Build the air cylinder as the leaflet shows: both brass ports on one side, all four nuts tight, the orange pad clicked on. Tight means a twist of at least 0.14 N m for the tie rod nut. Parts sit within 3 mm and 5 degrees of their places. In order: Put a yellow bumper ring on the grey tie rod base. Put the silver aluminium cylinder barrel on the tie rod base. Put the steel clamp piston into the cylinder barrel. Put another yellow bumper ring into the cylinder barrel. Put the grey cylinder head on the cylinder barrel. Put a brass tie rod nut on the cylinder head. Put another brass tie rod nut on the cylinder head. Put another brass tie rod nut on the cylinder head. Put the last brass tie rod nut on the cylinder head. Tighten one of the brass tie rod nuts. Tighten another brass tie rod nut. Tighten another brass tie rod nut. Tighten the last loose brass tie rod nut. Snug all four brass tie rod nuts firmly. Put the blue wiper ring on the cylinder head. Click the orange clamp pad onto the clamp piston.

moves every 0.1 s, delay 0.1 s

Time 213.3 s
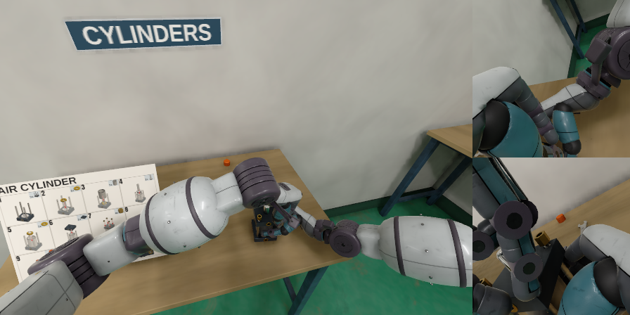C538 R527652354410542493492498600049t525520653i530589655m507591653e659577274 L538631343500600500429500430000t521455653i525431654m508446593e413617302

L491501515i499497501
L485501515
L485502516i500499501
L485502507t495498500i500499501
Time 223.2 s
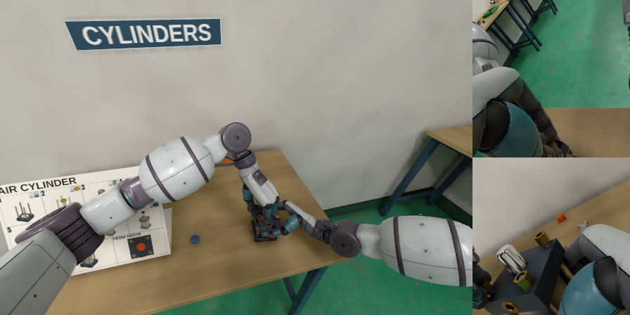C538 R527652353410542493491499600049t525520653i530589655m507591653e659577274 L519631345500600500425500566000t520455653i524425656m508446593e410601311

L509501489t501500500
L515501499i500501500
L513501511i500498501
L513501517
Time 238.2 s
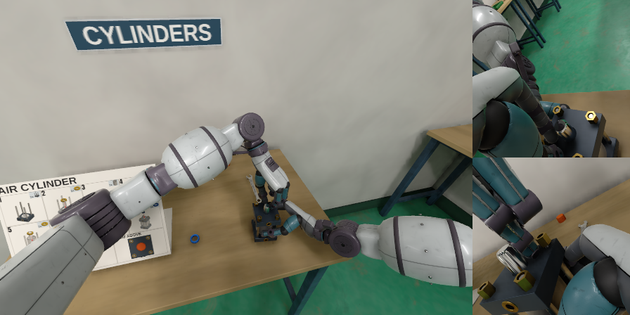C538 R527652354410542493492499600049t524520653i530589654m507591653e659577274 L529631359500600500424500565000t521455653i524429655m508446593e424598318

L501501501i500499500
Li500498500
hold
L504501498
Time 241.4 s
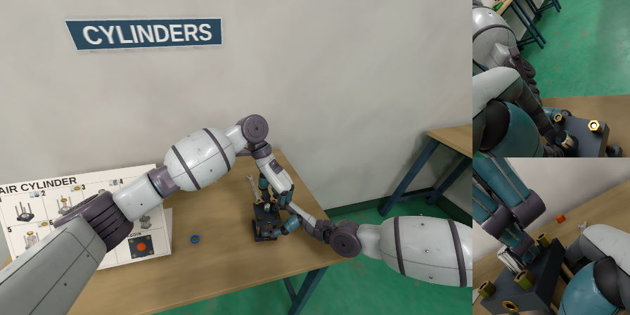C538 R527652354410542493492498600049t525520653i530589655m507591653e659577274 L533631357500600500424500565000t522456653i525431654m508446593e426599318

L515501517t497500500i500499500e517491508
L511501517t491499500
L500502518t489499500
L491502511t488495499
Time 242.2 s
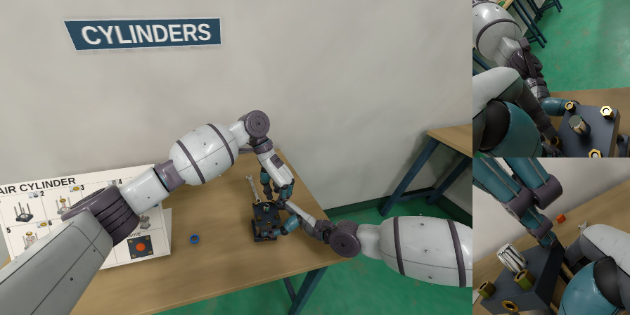C538 R527652353410542493492498600049t524521653i530589655m507591653e659577274 L533631362500600500424500565000t519455653i523423656m508446593e428596319

L503501487i501506499
L514501493i500501500
L514502506i500499500
L512501516
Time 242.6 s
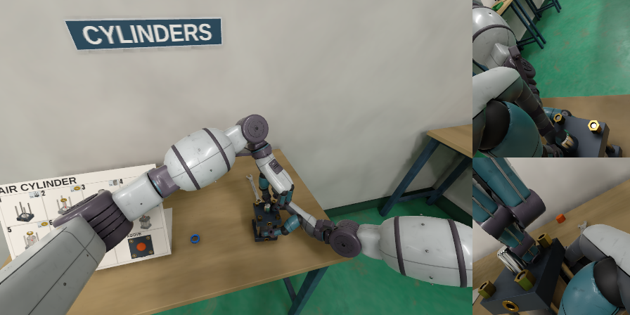C538 R528652353410542493492498600049t524520653i530589655m507591653e660577274 L532631357500600500424500565000t521455654i525430655m508446593e426598318

L515501516
L514501515t492499499
L507502513t491494498
L500501510t495493497
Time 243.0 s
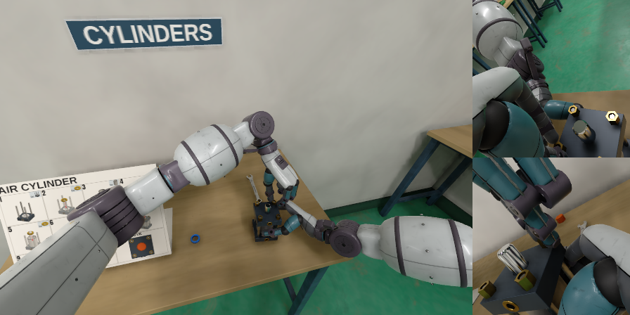C538 R528652354410542493492498600049t524520653i530589655m507591653e660577274 L538631362500600500424500565003t523461655i524429655m508446593e433596320

Lt500497499
Lt502500500
hold
hold
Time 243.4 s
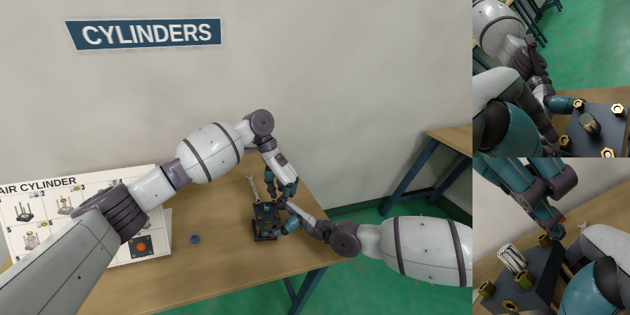C538 R527652354410542493492498600049t524521653i530589655m507591653e659577274 L537631364500600500424500565000t519454652i524429655m508446593e433596320

hold
L495501505
L491501506
L489501499e489499498
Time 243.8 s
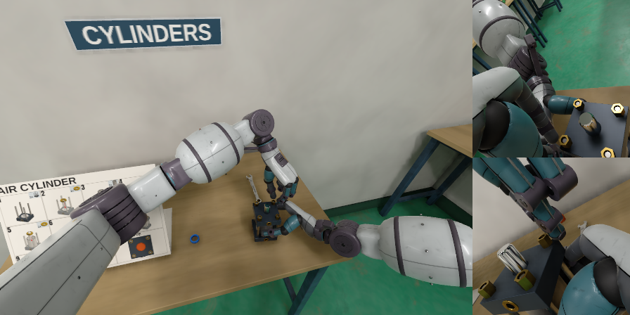C538 R527652354410542493492498600049t524521653i530589655m507591653e659577274 L537631365500600500424500565000t521455653i524429655m508446593e433596320

L489502489e484502496
L485502485
L484502485i501507498
L493502487i501508498
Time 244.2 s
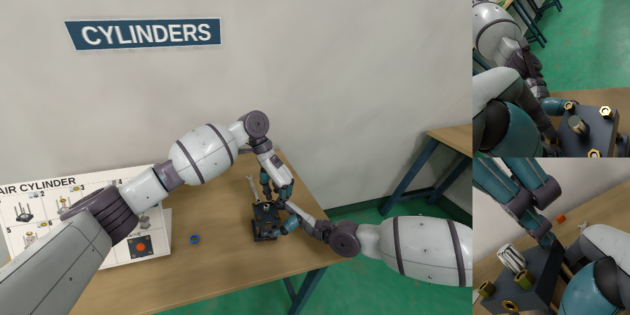C538 R527652353409542493492498600049t524521653i530589655m507591653e659577274 L533631362500600500424500565000t521455653i523423656m508446593e427596319

L508501489
L515501499i500500501
L514501511i500498500
L514501517t499500500i500499500
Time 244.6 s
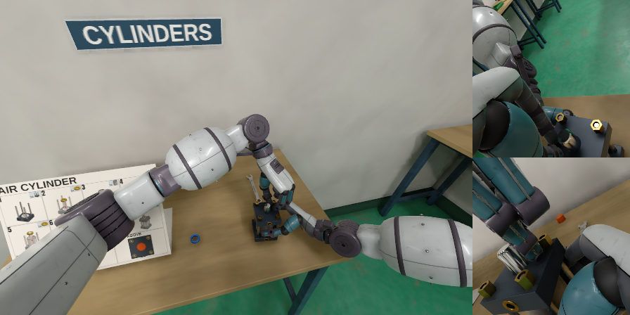C538 R527652354410542493492498600049t524521653i530589655m507591653e659577274 L534631358500600500424500565000t522455653i524430655m508446593e427598318

L514502517t494499500i500499500
L506502518
L495503515t490494498
L487501504t497497499
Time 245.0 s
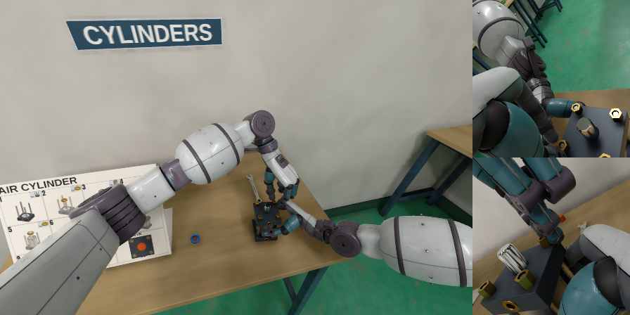C538 R527652354410542493492498600049t524521653i530589655m507591653e659577274 L538631363500600500424500565000t522457654i524428655m508446593e433596320

L486501491t500499500
L485501485
L484502485t502501500i501507498
L494501486i502511497
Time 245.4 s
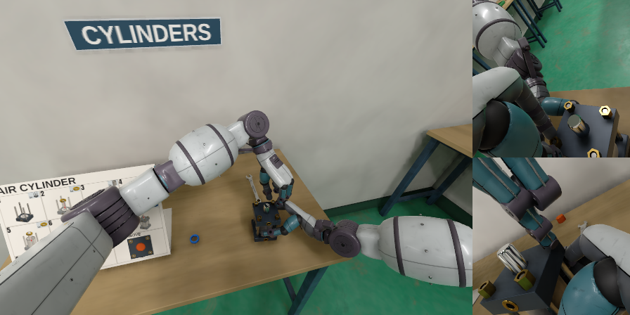C538 R527652353410542493492498600049t524521653i530589655m507591653e659577274 L534631363500600500424500565001t520455653i523422657m508446593e428597319

L505502487i503515497e500501500
L510503497i503517496
L509501510t500498500i503518496
L512501516t499495499i502516495
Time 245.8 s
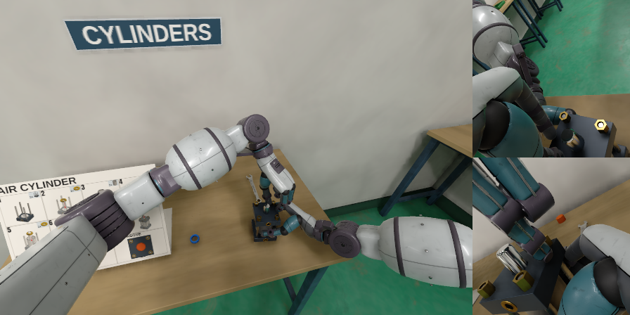C538 R527652353410542493492498600049t525520654i530589655m507591653e659577274 L534631358501600501424500565005t521459654i523421657m508446593e427598318

R500508500 L515501516t497494499i502510497
L511501515t495492498i500501499
L503502513t495490497i500499500
L497502508t499497499i499494502
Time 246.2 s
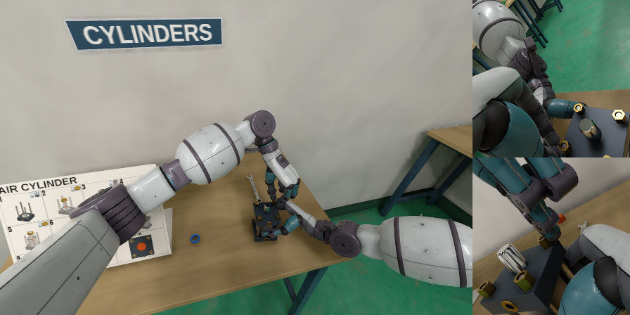C538 R527652354410542493492498600049t525520653i530589654m507591653e659577274 L538631363500600500424500565000t522456654i525436653m508446593e434596321

Lt501501500i499495502
Lt501503501
hold
L501501502i500499500
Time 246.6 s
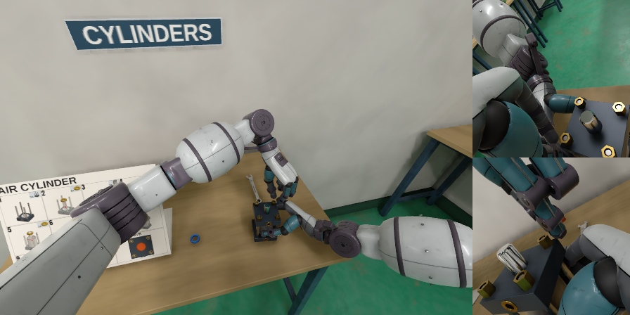C538 R527652354410542493492498600049t525520653i530589654m507591653e659577274 L538631365500600500424500565000t521454653i524429655m508446593e434595321

hold
hold
L501501502
hold
hold
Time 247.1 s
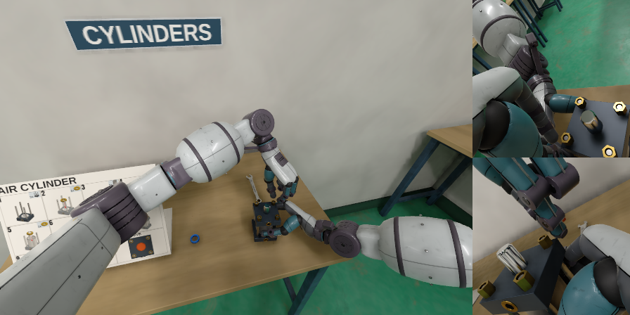C538 R527652354410542493492498600049t525520653i530589654m507591653e659577274 L538631365500600500424500565000t521455653i524429655m508446593e434595321

hold
L500497501
L500493501
L500491501
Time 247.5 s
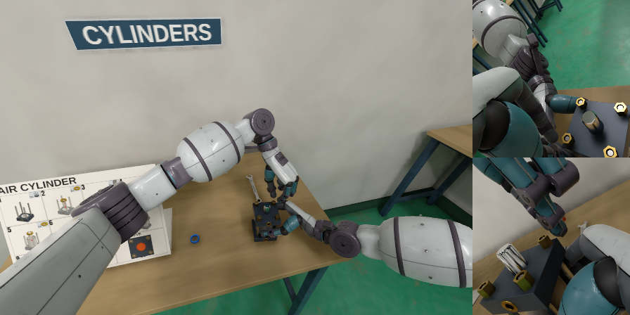C538 R527652353410542493492498600049t525520653i530589654m507591653e659577274 L538630365500600500424500565000t521455653i524428655m508446593e434595321

L500493501
hold
L501500502
hold
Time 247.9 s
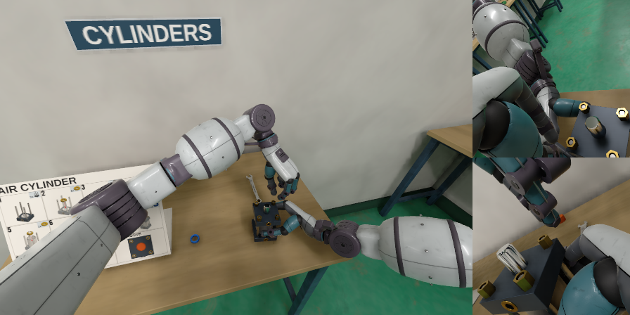C538 R527652354410542493492498600049t525520653i530589654m507591653e659577274 L538627365500600500424500565000t521455653i524428655m508446593e434594322

hold
Le498496501
Le493485505
Le488474509
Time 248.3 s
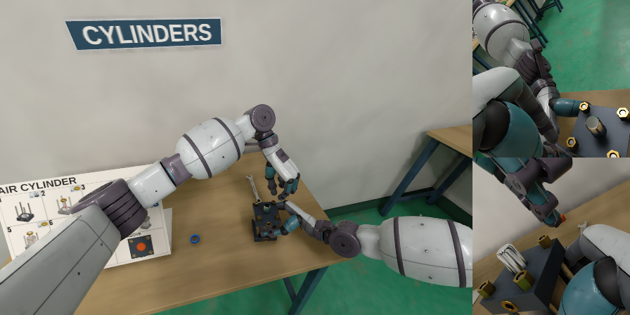C538 R527652354410542493492498600049t525520653i530589654m507591653e659577274 L538627365500600500424500565000t521455653i524428655m508446593e434593322

Le487469510
Le488467509
L500501501e490466509
Le491466508
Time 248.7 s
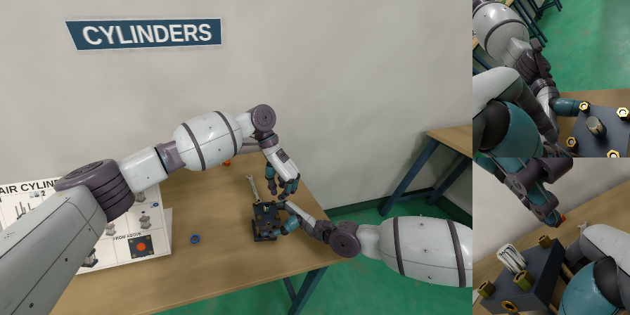C538 R527653354410542493492498600049t525520653i530589654m507591653e659577274 L538627365500600501424499565000t521455653i524428655m508446593e429582326

Le493467508
Le495466507
L500501501e498466506
Le499473504
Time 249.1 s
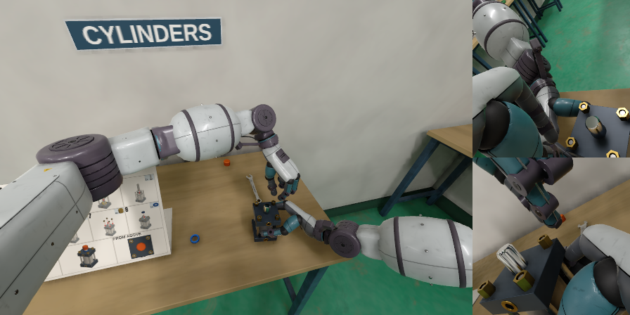C538 R527652354410542493492498600049t525520653i530589654m507591653e659577274 L538627365500600500424499565000t521455653i524428655m508446593e426567329

hold
hold
hold
hold
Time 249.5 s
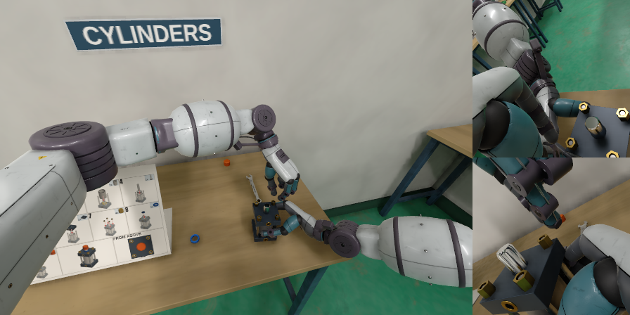C538 R527652354410542493492498600049t525520653i530589654m507591653e659577274 L538627365500600500424500565000t521455653i524428655m508446593e426561330

Lt501501500i500498500
Lt500512503i498485503
Lt500532504i497464503
Lt500546500i498453499
Lt501544496i500464496
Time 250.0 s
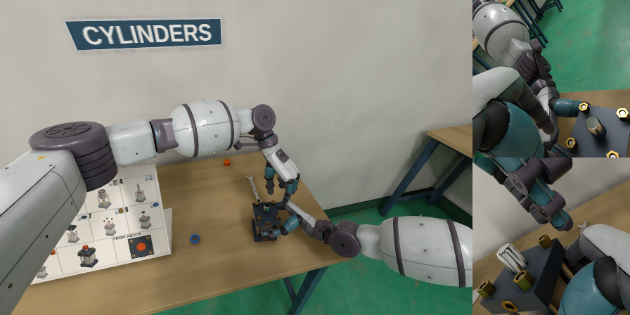C538 R527652354410542493492498600049t525520653i530589654m507591653e659577274 L538627365500600500424500565032t521476657i522402659m508446593e426561330

Lt500529495i500477495
Li500489497
hold
hold
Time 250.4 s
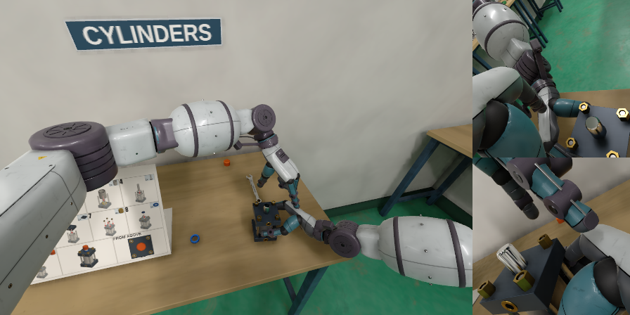C538 R527652354410542493492498600049t525520653i530589654m507591653e659577274 L538627365500600500424500565084t521512652i522371653m508446593e426561330

L500501501499499500500t500497501i500503501
L499501501499497500500t501493501i500506502
L498501500500495500500t501490501i500509501
L498500499500492500500t500489500i500510501
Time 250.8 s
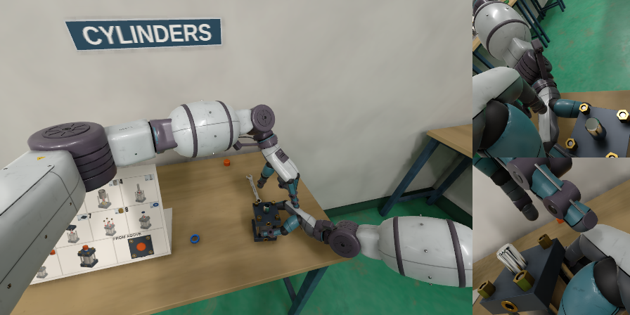C538 R527652354410542493492498600049t525520653i530589654m507591653e659577274 L538627365500600500423500563077t522508653i522375654m508446593e426561330

L497500498500489500500t500489500i500510500e485495497
L497500498500487500500t499489500i499510500
L497500498500487500500t500489500i500510500
L497500498500487500500t500491497i500510496
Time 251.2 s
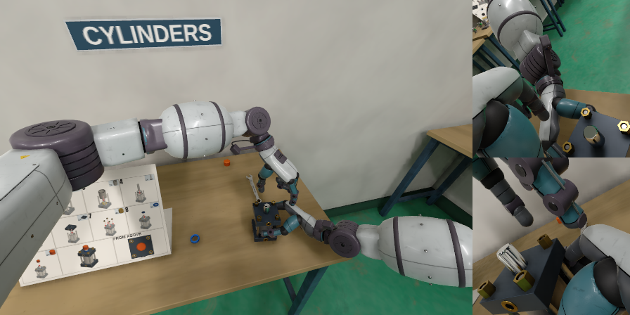C538 R527653354410542493492498600049t525520653i530589654m507591653e659577274 L536627364500600500413500550056t521494653i521389655m508446593e420559329

L497500498500487499500t501490490i501510490e483493496
L497500498500487499500t502489484i502510486
L497500498499489499500t502491484i503509485
L498502499499491500500t501493489i502509490
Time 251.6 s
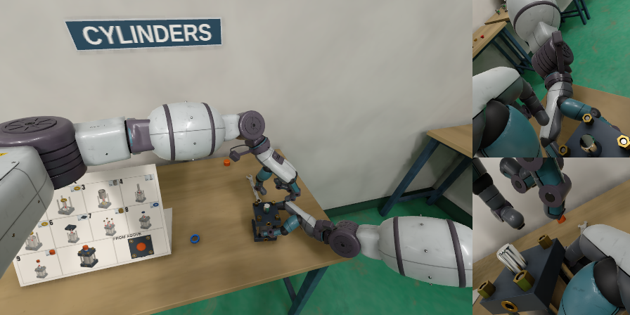C538 R527652354410542493492498600049t525520653i530589654m507591653e659577274 L535626363500600500407500536036t523481644i523403645m508446593e413556327

L499506500500493500500t500493495i501509495
L500509500500496500500t500491498i501510499
L499509501500498500500t500492500i500505500
L499507502i501505500
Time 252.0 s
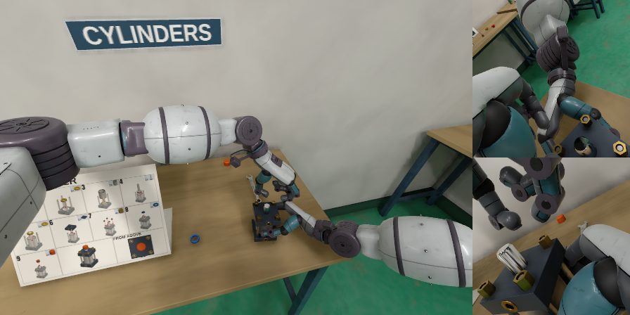C538 R527652354410542493492498600049t525520653i530589654m507591653e659577274 L535628362500600499403500526018t524470633i525416635m508446593e410556326

L500505502t500499500
hold
Lt500499500i500501500
Lt501501500
Lt500498499i500504499m500500499
L500505501t500498500i500501500m500501500
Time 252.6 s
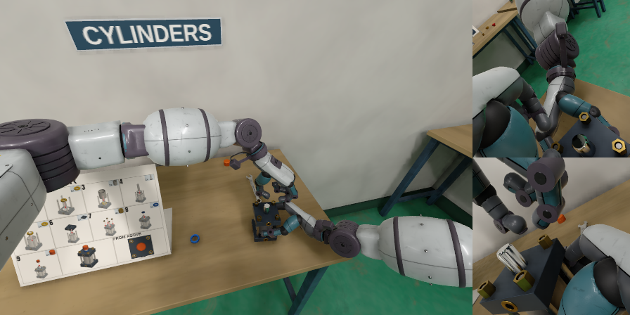C538 R527652354410542493492498600049t525520653i530589654m507591653e659577274 L535630362500600500403500525013t524466634i526419635m508446593e410557326

L500509502t500498499i500502499m500500499
L500513502t500498500i500498500m500500501
L500514502e501505500
L501513501e501503500
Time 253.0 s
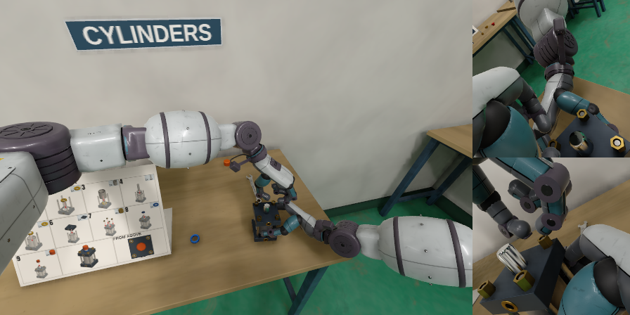C538 R527652354410542493492498600049t525520653i530589654m507591653e659577274 L535633362500600500403500525010t524464633i526421634m508446592e411559326

L501509502
hold
L500502501
L500501501
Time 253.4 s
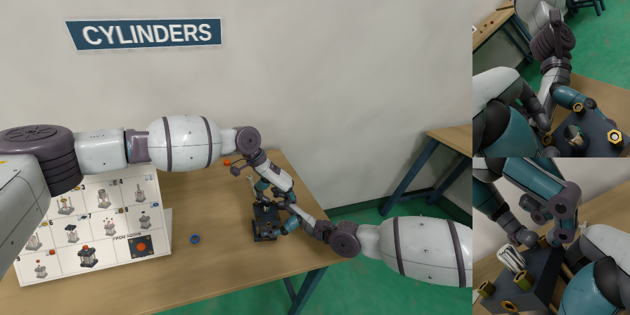C538 R527652354410542493492498600049t525520653i530589654m507591653e659577274 L535636362500600500403500525010t524464633i526420635m508446593e411560326

Lt500497500i500503500
Lt500496500i500504500
Li500504500
Lt500497500i500504500
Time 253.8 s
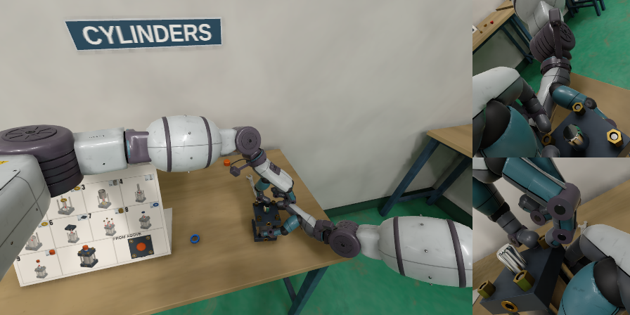C538 R527652354410542493492498600049t525520653i530589654m507591653e659577274 L535636362500600500403500525007t524462633i526422635m508446593e411560326

Li501504500
Lt500498500i501504500
Lt500497500i501504500
Lt500496500i499500500
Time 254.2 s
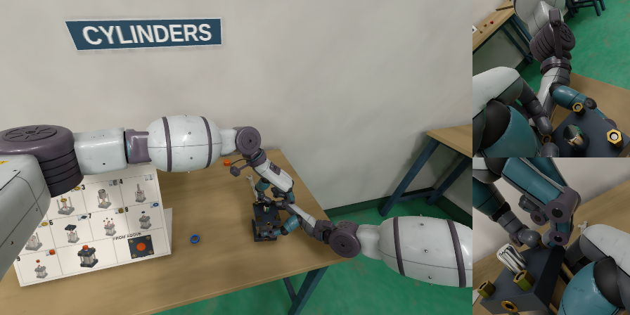C538 R527652354410542493492498600049t525520653i530589654m507591653e659577274 L535636362500600500403500525002t524459633i527426635m508446593e411560326

Lt500499499i500502499m500500499
Lt501494496i501507496m500500497
L501501501500504500500t501489494i502512494m500501496
L501501501500511500500t502488494i503513494m500500496
L501501501500517500500t502487494i503513493m500500496
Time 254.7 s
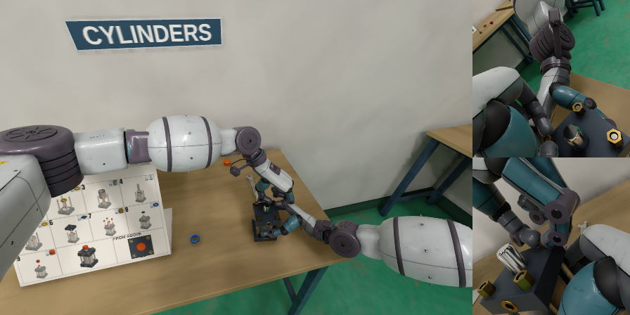C538 R527652354410542493492498600049t525520653i530589654m507591653e659577274 L535636362500600500404500527000t524457632i527428635m508446591e411560326

L501501501499520500500i502513493m500500496
L500501500499520500500i501513493m500500496e518505505
L500501500500520500500m500500496
L500501501500520500500
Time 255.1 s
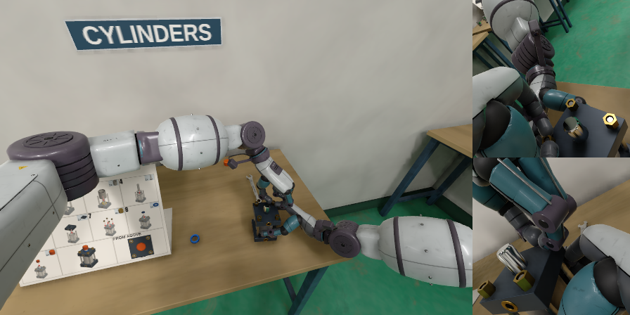C538 R527652354410542493492498600049t525520653i530589654m507591653e659577274 L535636362501600500414501551000t525457633i527429635m509446585e417564327

L500501501500520501500m500500496
L500501501500519501500e522499505
L500501500500519501500
L500501500499520500500m500499498
